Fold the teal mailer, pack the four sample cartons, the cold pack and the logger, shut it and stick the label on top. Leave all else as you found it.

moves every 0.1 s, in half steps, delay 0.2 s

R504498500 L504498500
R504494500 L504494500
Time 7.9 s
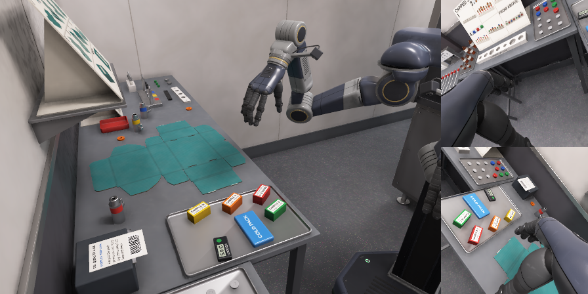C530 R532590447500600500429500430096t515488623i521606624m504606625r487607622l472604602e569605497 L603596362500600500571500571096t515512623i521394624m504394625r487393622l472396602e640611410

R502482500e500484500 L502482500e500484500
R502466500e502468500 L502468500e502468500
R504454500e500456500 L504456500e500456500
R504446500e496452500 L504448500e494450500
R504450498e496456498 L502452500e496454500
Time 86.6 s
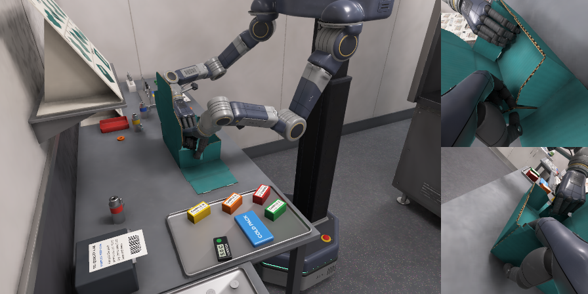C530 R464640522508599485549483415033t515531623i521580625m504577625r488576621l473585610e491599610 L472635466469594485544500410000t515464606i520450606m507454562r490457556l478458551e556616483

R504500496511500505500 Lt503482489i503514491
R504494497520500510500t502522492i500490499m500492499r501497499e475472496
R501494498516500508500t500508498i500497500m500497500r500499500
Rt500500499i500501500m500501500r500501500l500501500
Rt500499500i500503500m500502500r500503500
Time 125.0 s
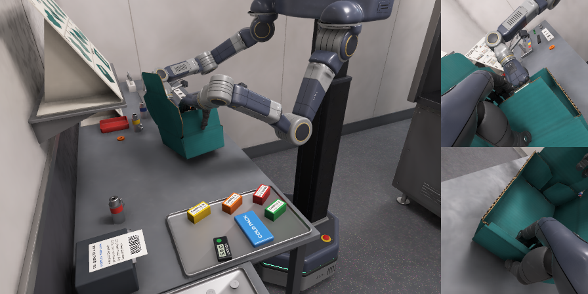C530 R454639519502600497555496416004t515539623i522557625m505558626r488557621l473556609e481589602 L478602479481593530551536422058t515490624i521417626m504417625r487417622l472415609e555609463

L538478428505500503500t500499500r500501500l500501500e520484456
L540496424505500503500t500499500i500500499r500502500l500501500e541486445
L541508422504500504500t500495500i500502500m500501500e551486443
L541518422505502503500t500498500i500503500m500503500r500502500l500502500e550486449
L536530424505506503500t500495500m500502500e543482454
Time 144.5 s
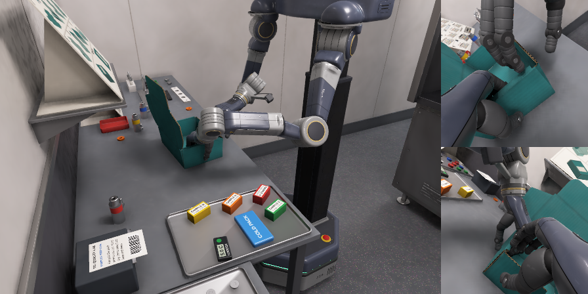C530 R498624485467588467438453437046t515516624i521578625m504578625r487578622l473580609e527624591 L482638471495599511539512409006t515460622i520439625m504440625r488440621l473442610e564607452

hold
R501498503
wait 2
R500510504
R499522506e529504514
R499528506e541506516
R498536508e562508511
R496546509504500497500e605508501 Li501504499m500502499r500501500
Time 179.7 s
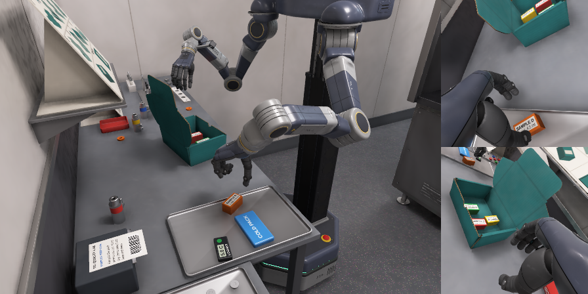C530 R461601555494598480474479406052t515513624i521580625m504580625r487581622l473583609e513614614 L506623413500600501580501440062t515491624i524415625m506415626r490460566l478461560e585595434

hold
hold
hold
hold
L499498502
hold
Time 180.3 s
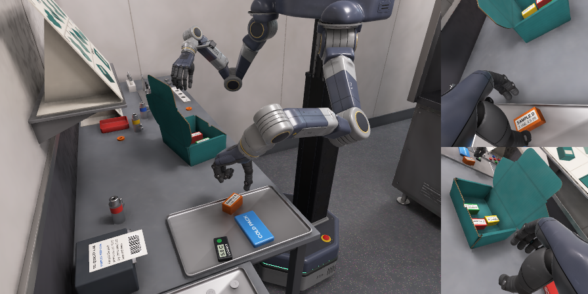C530 R461601555494598480474479406052t515513624i521580625m504580625r487581622l473583609e513614614 L506623413500600500580500440062t515491624i524415625m506415626r490460566l478461560e585595434

L501498503
hold
L502500501t500497500i500502500m500502500
L502524501500498500500t500495500i500505500m500505500
L503556499500496500500t500494500i500506500m500507500
L503568499t500495500i500505500
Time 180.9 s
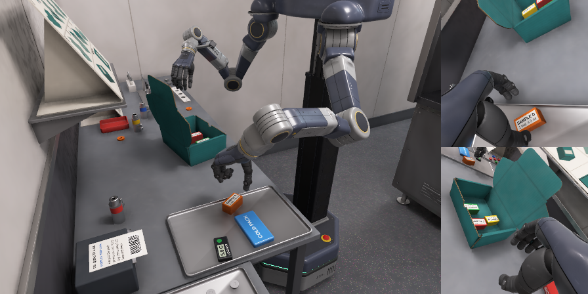C530 R461601556494598480474479406052t515513624i521580625m504580625r487581622l473583609e513614614 L505625413500600500580500440058t515489624i524417625m506417626r490460566l478461560e585596434

L502562501t500496500i500505500m500506500
L501540503t500496500i500505500
Lt500501500i500501500m500501500
Lt500494500i500503500m500504499r500500499l501500499
Lt501487498i499507499m500507498r500500497l501500497
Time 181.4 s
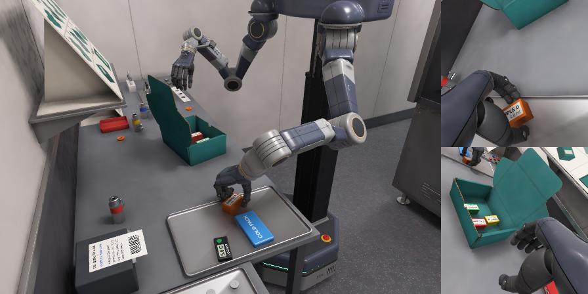C530 R461601556494598480474479406052t515513624i521580625m504580625r487581622l473583609e513614614 L506638413500600500581500441044t515483624i524424625m506424626r490460566l478461560e585601438

L502500501t501481496i499509498m500509497
L502502501t502479495i499512498m500511497r500500497l501500497
Lt501484496i500510499m500510498r500500497l501500497
Li500509498
Lt501484496i499510498m499510498r500500497l500500498
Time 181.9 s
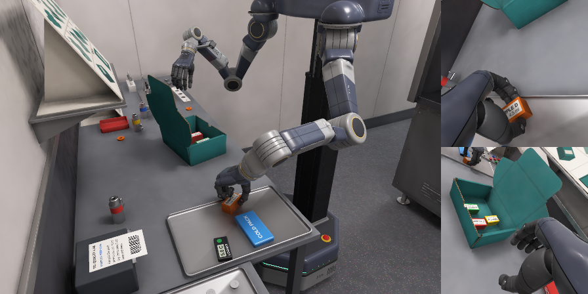C530 R461601556494598480474479406052t515513624i521580625m504580625r487581622l473583609e513614614 L506638413500600500581500441025t516471623i523431625m506432624r490460562l479461556e585601438

L502498501t501482495i499510498m499511497r500500497l500500498
L502484501l500500498e504490491
L502464501
L502450501t501481494r500499498l500499499
L502448501
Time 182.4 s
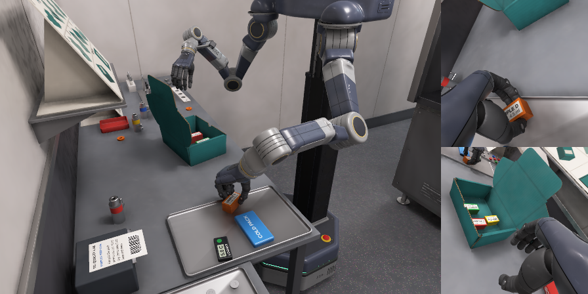C530 R461601555494598480474479406052t515513624i521580625m504580625r487581622l473583609e513614614 L506635412500600500581500441025t516472623i523432625m506433625r490461559l479461553e586599437

L502462501
Lr500499499l500499499
hold
hold
L495476538500504500500r499499499l500499499
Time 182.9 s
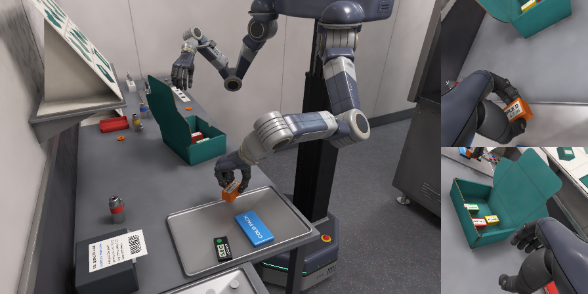C530 R461601556494598480474479406052t515513624i521580625m504580625r487581622l473583609e513614614 L506627412500600500581500441025t516472623i523432625m506433625r490459557l478459551e586597435

L488454574500510500500
L485454589498512499500
L486462591500512500500t502481494r500498500e488504505
L485474593502512501500e487506507
L484486595500512500500
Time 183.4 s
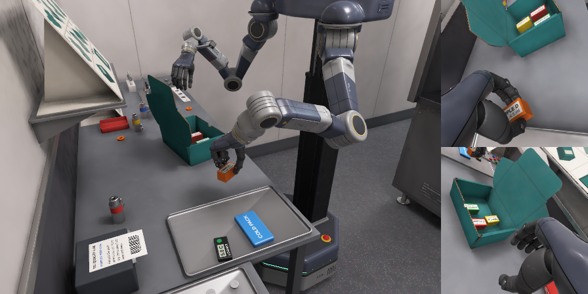C530 R461601556494598480474479406052t515513624i521580625m504580625r487581622l473583609e513614614 L502618430500600500576500435025t516472623i523432625m506433625r490458556l478458551e584599436

L484492595500512500500
L483492597502512501500
L481492596502512501500
L478494594500512500500e467500508
L463496584500510500500e455490505
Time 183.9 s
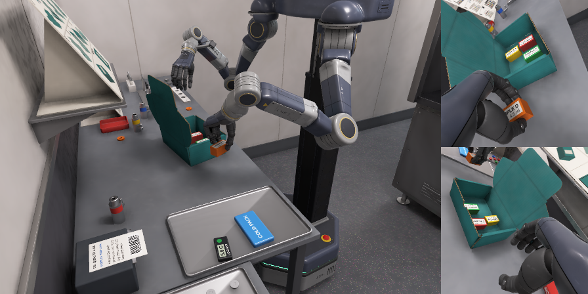C530 R461601556494598480474479406052t515513624i521580625m504580625r487581622l473583609e513614614 L497615457500600500568500426025t516472623i523432625m506433625r490457556l478458551e578602441

L447498574500510500500e443486507
L437502569502510501500e433480509
L429502565502508501500
L429506563500508500500
L433512558499508502500
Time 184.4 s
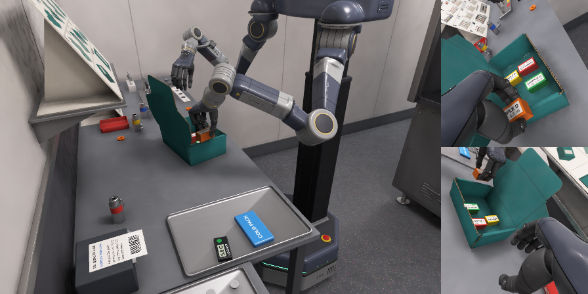C530 R461602556494598480474479406052t515513624i521580625m504580625r487581622l473583609e513614614 L482615478501600500560500420025t516472623i523432625m506433625r490457556l478458551e562597443

L449532548501506503500
L467554535
L483568516
L496572504
L502564501e513520511
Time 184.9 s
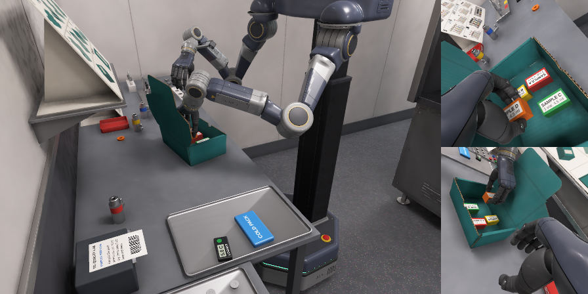C530 R461602556494598480474479406052t515513624i521580625m504580625r487581622l473583609e513614614 L469627489501600500557499418025t516472623i523432625m506433625r490457556l478458551e552597450

L502550501t501486496i499507498m500507497e511512505
L503530499t500495499i500502499m500503499
L503512499t500501500i500499500m500499500
L503504499t500502500i500498500m500498500
Lt500503500i500497500m500497500
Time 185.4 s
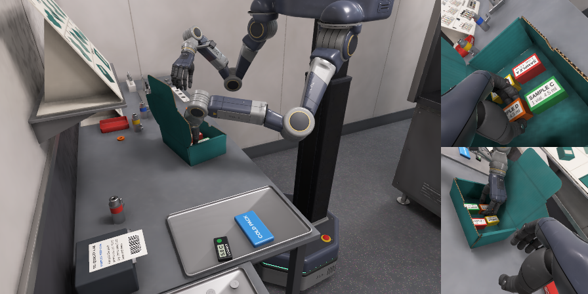C530 R461601556494598480474479406052t515513624i521580625m504580625r487581622l473583609e513614614 L468638490500600500557500418027t516473624i524431625m506432625r490457556l478458551e555601452

Lt500504500i500496500m500496500
Lt500508500i500493500m500492500r500502503l500502504
Li500495500r500501503l500501503
Lr500502506l501502506
Lr500501503l501501503
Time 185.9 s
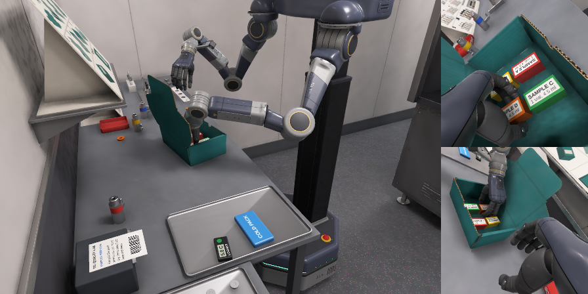C530 R461602556494598480474479406052t515513624i521580625m504580625r487581622l473583609e513614614 L469639489500600500557500418042t516481624i524424625m506424625r490458558l478460553e555601452

L504496500t499501501l500500502
Lr500500502l500500502
hold
Lr500500502
Lr500500502l501500502
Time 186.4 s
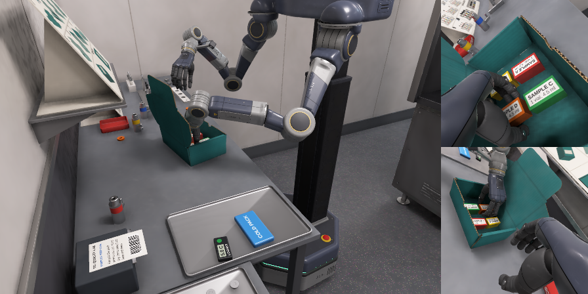C530 R461601556494598480474479406052t515513624i521580625m504580625r487581622l473583609e513614614 L469639489500600500557500418045t515483625i524424625m506423625r490459563l478461558e555601452

L504476500
L508436502r500500502
L519418498500494500500t500505500i500494501m500495501r500501501
L530426488500486500500r500501501
L542444478500478500500t500508500i500492500m500493500
L551458470500470500500t500510500i500491500m500491500
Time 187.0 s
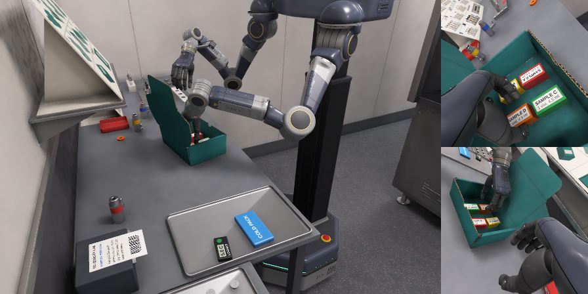C530 R461602556494598480474479406052t515513624i521580625m504580625r487581622l473583609e513614614 L471626489500600500560500420050t515485625i524421626m506420625r490459566l479461559e556599448

L557470461500466500500t500507500i500494500m500494500
L557476457501466498500t500512500i500488500m500488500e555516487
L553482448501466498500t500510500e555514489
L549490437498466499500e554518495
L547494427498466499500e554520500
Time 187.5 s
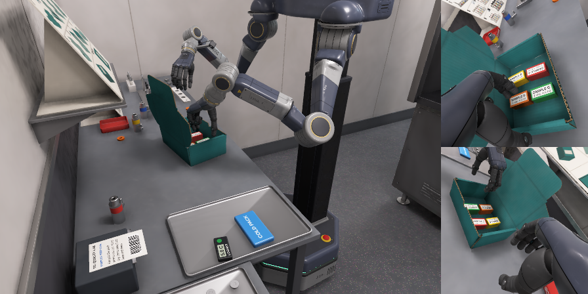C530 R461601556494598480474479406052t515513624i521580625m504580625r487581622l473583609e513614614 L485616479500600500581501441076t515499625i524407626m506408626r490460566l479461559e571604445

L545498424500466500500e552516504
L544500421501466498500
L543500419501466498500
L537500416498468499500
L531502411498470499500
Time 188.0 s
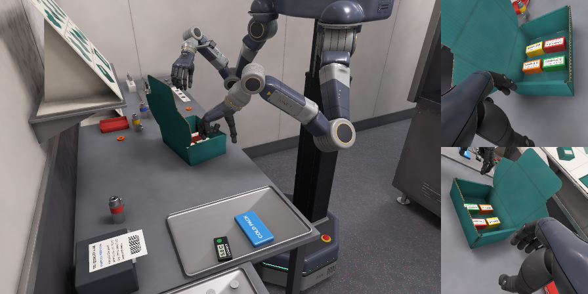C530 R461601556494598480474479406052t515513624i521580625m504580625r487581622l473583609e513614614 L498615458500600500596500471086t515504625i524403626m506403625r490460566l479461559e586609447

L528504404500470500500
L527502402500470500500
L526502403498472499500e520490487
L526504403498472499500e517486484
L524504402500472500500e513488487
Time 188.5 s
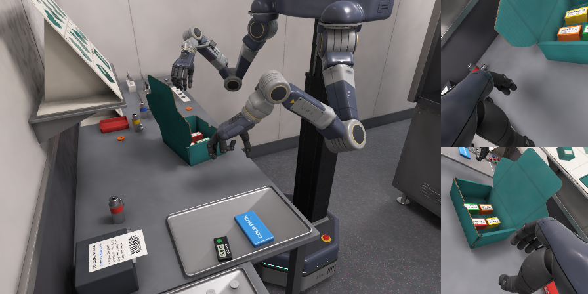C530 R461601556494598480474479406052t515513624i521580625m504580625r487581622l473583609e513614614 L506616432500600500600500500086t515504625i524403626m506403625r490460566l479461559e592609446

L524502402500472500500e509488487
L525506405497472501500e507486486
L525510405497474501500
L525520410500476500500
L523534413500480500500
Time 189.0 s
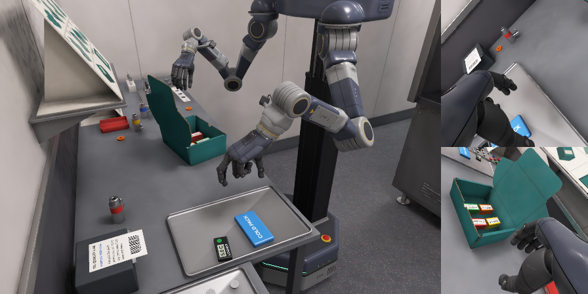C530 R461601556494598480474479406052t515513624i521580625m504580625r487581622l473583609e513614614 L512618404500600500596500527086t515504625i524403626m506403625r490460566l479461559e595605442

L518534437497488501500
L509516473
hold
hold
hold
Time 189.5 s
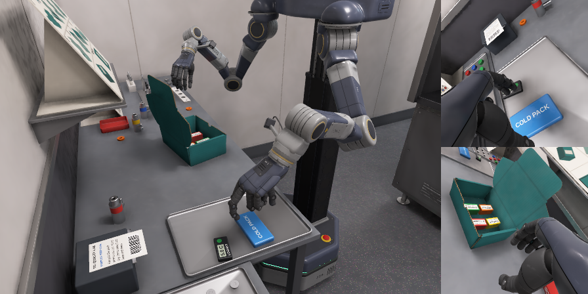C530 R461601555494598480474479406052t515513624i521580625m504580625r487581622l473583609e513614614 L517624388500600500592500538086t515504625i524403626m506403625r490460566l479461559e595604441

hold
L499500502
hold
hold
L501498503
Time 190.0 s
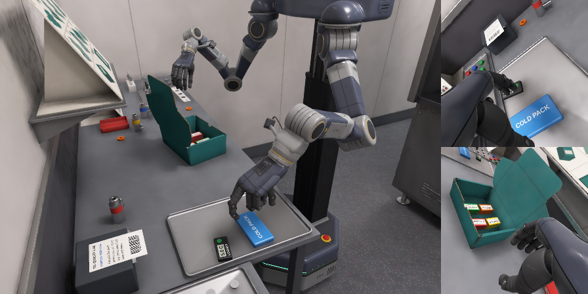C530 R461601555494598480474479406052t515513624i521580625m504580625r487581622l473583609e513614614 L516624388500600500592500538086t515504625i524403626m506403625r490460566l479461559e595604441

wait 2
L502532501t500496500i500504500m500503500
L501566498t500492500m500505500
L503570499t500491500
L502556501500500500500t500497500i500503500m500505500e504512515
L501532503t500498500i500503500m500504500
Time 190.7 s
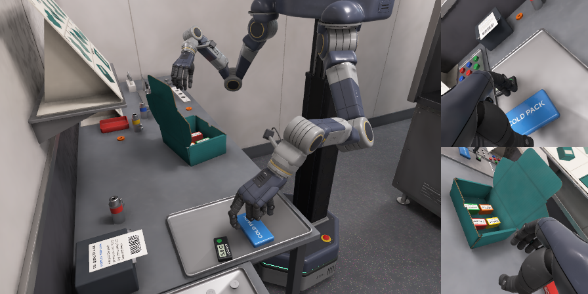C530 R461601555494598480474479406052t515513624i521580625m504580625r487581622l473583609e513614614 L516635388500600500592500538075t515497625i524407626m506407625r490460566l479461559e595608445

Li500504500
Lt500499500i500499500m500501500
Lt500492500i500502500m500504500r500500498l500500499
L502498501t500495500i500506500m500507500r500499500l500501500
L502500501t500491500i500510500m500512500r500500501
Lt500491500i500511500m500512500r500500501l500500501
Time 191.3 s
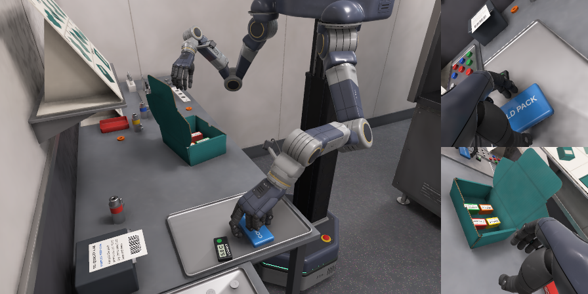C530 R461601556494598480474479406052t515513624i521580625m504580625r487581622l473583609e513614614 L516639388500600500592500538066t515492625i524410626m506413625r490460565l479461559e596609446

Lt500497500i500511500m500510500
Li500500499m500502499
Lt501488498i500502499m500505498r500500498l500500498
Lt502476497i499505499m500507497r500500497l501500497
Lt501476496i499508499m500510497
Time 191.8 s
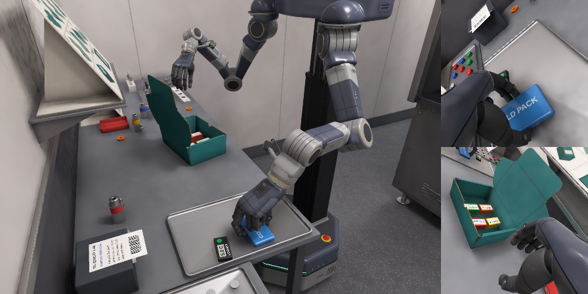C530 R461601556494598480474479406052t515513624i521580625m504580625r487581622l473583609e513614614 L516640388500600500592500538055t515491625i524420625m506421626r490460566l479461560e596609446

Lt501476496i499512499m500514497r500500497l501499497
L502494501i499513499m500515497r500500497
L502474501l500500498
L502454501r500500497l500500498
L501448503
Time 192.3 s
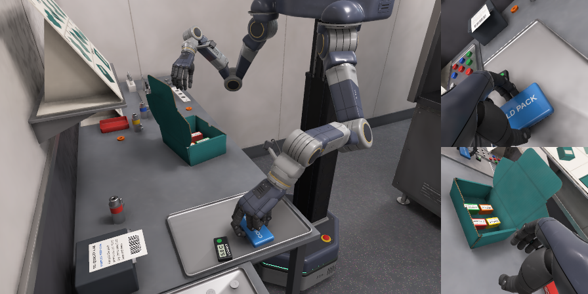C530 R461601555494598480474479406052t515513624i521580625m504580625r487581622l473583609e513614614 L516639388500600500592500538053t515488624i523420625m506421625r490460562l479460555e596608446

L501452503i499511499r500499497l500499498
L502468501
hold
Lr500499498l500499498
hold
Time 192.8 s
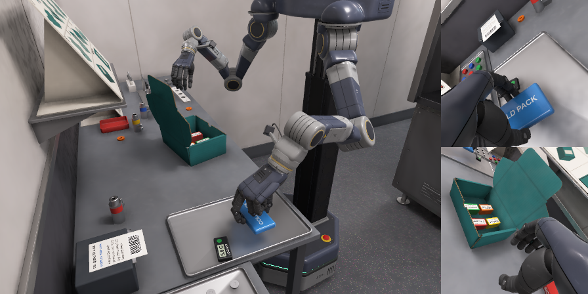C530 R461601556494598480474479406052t515513624i521580625m504580625r487581622l473583609e513614614 L516628388500600500592500538053t515488624i523420626m506421625r490459558l479459553e595606443

L498496508500502500500
L490482538500516500500t500476496r499499499
L483470570500528500500
L480464584500534500500e499500497
L479464588500536500500e498496495
L479470588500534500500
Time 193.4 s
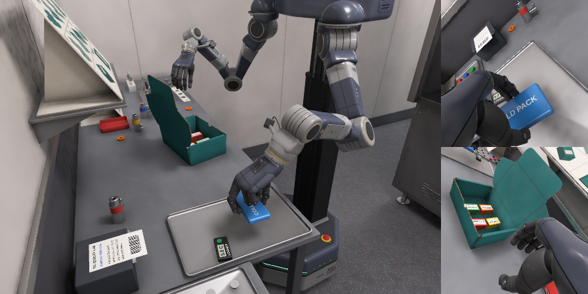C530 R461601555494598480474479406052t515513624i521580625m504580625r487581622l473583609e513614614 L514624398500600500597500525053t515488624i523420626m506421625r490458556l478458551e595606443

L477476591500534500500
L477486596501534498500
L476492598503532499500
L475494599502532501500
L476494598500532500500e481502502
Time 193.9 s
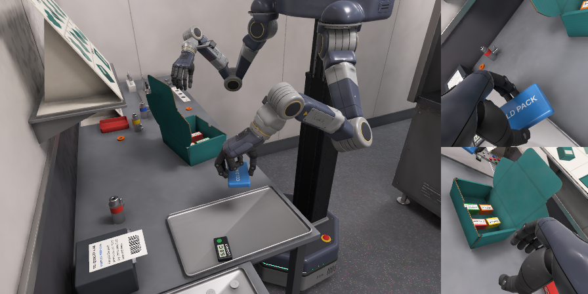C530 R461601555494598480474479406052t515513624i521580625m504580625r487581622l473583609e513614614 L507618423500600499600500492053t515488624i523420626m506421625r490458556l478458551e592607444

L476494598500532500500e479498498
L476494598502532501500e473498500
L475494599502530501500e469498500
L473494598500530500500
L467494593500532500500
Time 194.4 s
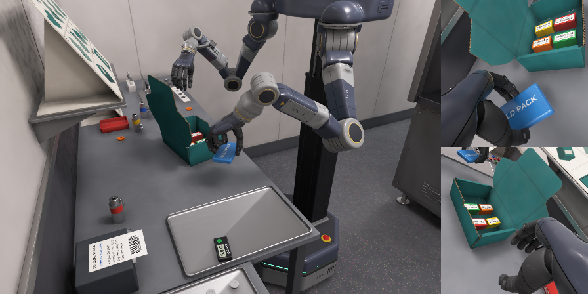C530 R461601556494598480474479406052t515513624i521580625m504580625r487581622l473583609e513614614 L500617451500600500592500462053t515488624i523420626m506421625r490458556l478458551e585608445

L459498587500532500500
L448500581502530501500
L438500579502530501500
L435500577500528500500
L434500574502528501500e422464508
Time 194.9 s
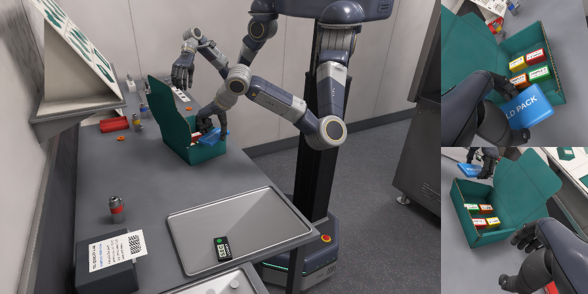C530 R461601556494598480474479406052t515513624i521580625m504580625r487581622l473583609e512614614 L487617475500600500577500436053t515488624i523420626m506421625r490458556l478458551e568603445

L437506572501528503500
L445518566501524503500
L460538549501516503500
L476556530501508503500
L490560515
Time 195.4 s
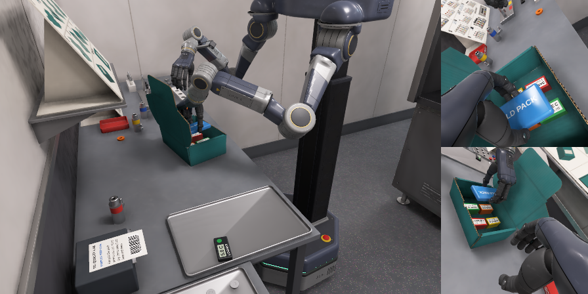C530 R461602556494598480474479406052t515513624i521580625m504580625r487581622l473583609e513614614 L470620495501600500558500419053t515488624i523420626m506421626r490458556l478458551e550596450

L498552504t501482498i500508499m500511498r500499500
L503532499t500494500i500503500m500504500r500499500
L503512499t500501500i500499500m500499500r500501500
Lt500502500i500498500m500498500r500501500
L503500499t500503500i500496500m500496500
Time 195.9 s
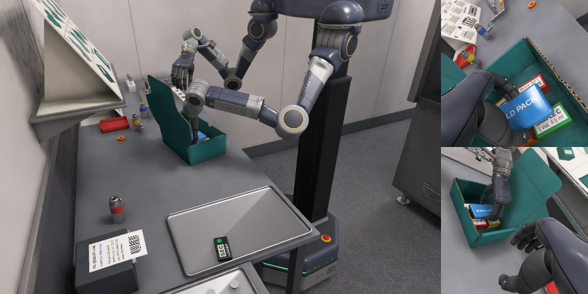C530 R461601556494598480474479406052t515513624i521580625m504580625r487581622l473583609e513614614 L467633498500600500556500417054t515489625i524420626m507420626r490457556l478458551e551600454

Lt500503500i500495500m500496500
Lt500506500i500493500m500492500r500500503l500500503
Lt500504500m500491500r500501504l500501503
Lm500492499r500501507l501502506
L503500499l500501504
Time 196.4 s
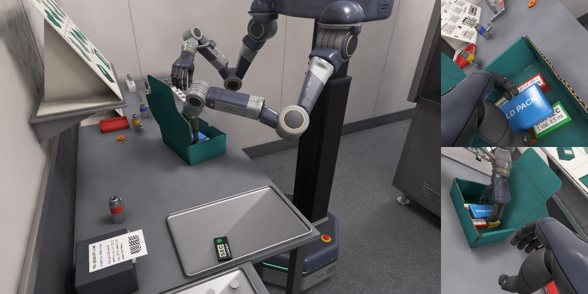C530 R461602556494598480474479406052t515513624i521580625m504580625r487581622l473583609e513614614 L467633498500600500557500418068t515495625i524412626m507412626r490459559l478459553e551600454

L504500497m500499500r500501504l500500503
Lt500499500m500502500r500500502l500500502
Lm500503501r500500502
Lm500504500r500500502
Ll501500501
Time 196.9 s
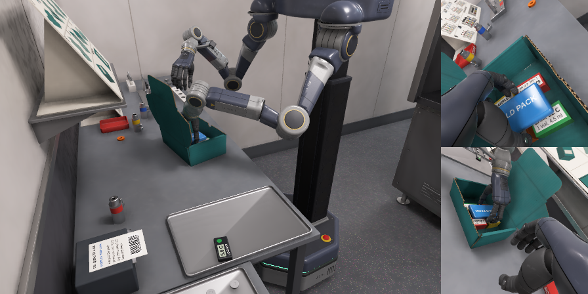C530 R461602556494598480474479406052t515513624i521580625m504580625r487581622l473583609e513614614 L468633498500600500557500418070t515495625i524411626m507410625r490460565l478460558e552600454

L509480496498498499500
L521444490498494499500l500501501e504484479
L537428476500486500500t501498500m500501500e520488470
L555442453500478500500t501494500i500503500m500503500r500500498l500500499e542504470
L563458436500472500500t500499500i500501500m500501500r500500499l501500500e558516473
L565466427501470498500t500494500i500503500m500503500r500500499l501500499e566520479
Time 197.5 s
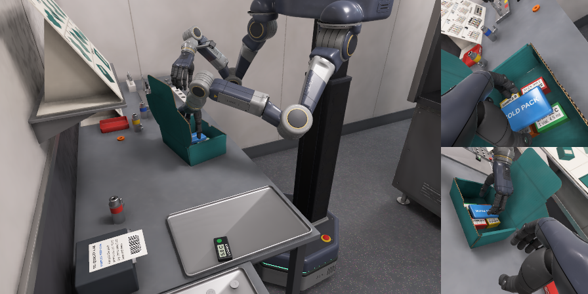C530 R461602556494598480474479406052t515513624i521580625m504580625r487581622l473583609e513614614 L473622494500600500563500422068t515494625i524411626m507412625r490460566l478461559e557599448

L563476422501468498500t500502500i500500499m500499500r500500501l500500501e568520485
L560486416500466500500e568520489
L555492411500466500500i500499500l500500501e567520495
L554496409501466498500e562518502
L544500408499466497500e549510500
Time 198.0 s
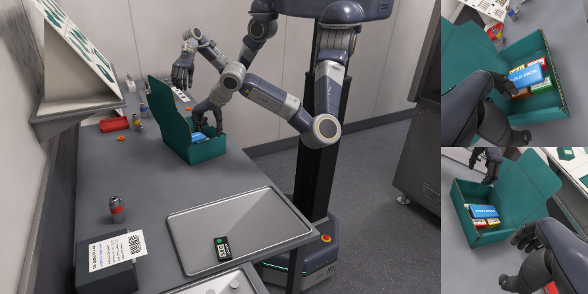C530 R461602556494598480474479406052t515513624i521580625m504580625r487581622l473583609e513614614 L490615472499600500584501445064t515492625i524413625m507413625r490460566l478461559e576606445

L526500408498468499500
L502500407498472499500
L476500410500476500500
L463498408500478500500
L464500406498480499500
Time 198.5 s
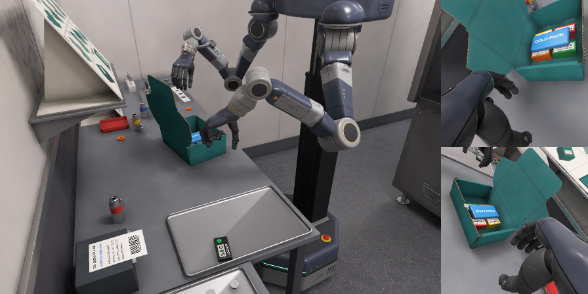C530 R461601556494598480474479406052t515513624i521580625m504580625r487581622l473583609e513614614 L496615446500600500596500472065t515493625i524413625m507413625r490460566l479461560e584605443

L478500404498480499500
L497502403499480502500e497476479
L511502398499480502500e505478480
L516504396499480502500e503478481
L515504398497482501500e500476482
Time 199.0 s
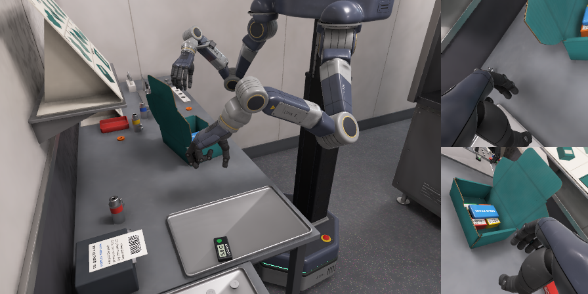C530 R461602556494598480474479406052t515513624i521580625m504580625r487581622l473583609e513614614 L490616419500600501600500492065t515493625i524413625m507413625r490460566l479461560e581598436

L515504398497482501500e496472480
L517506399500482500500
L518510402500482500500
L516520405497484501500
L514536409497488501500
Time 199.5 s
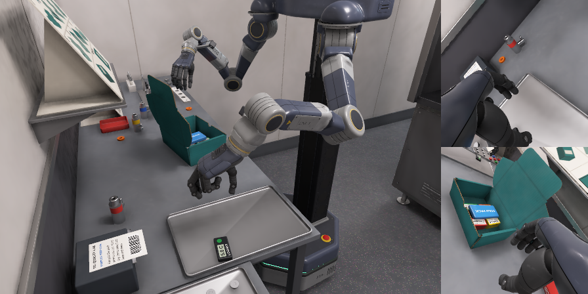C530 R461601556494598480474479406052t515513624i521580625m504580625r487581622l473583609e513614614 L494618390500600501600500510065t515493625i524413625m507413625r490460566l479461560e579590431

L511534434497492501500
L504516473
L501502498
hold
hold
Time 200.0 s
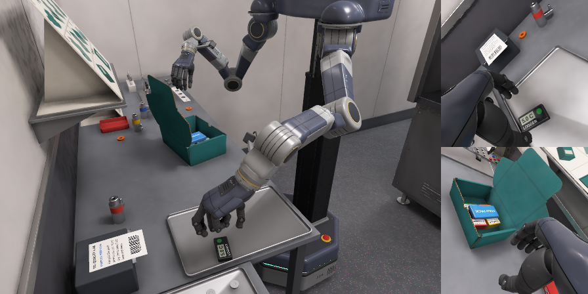C530 R461601555494598480474479406052t515513624i521580625m504580625r487581622l473583609e513614614 L497624373500600500598500518065t515493625i524413625m507413625r490460566l479461560e576586429

hold
hold
L498498504
hold
hold
hold
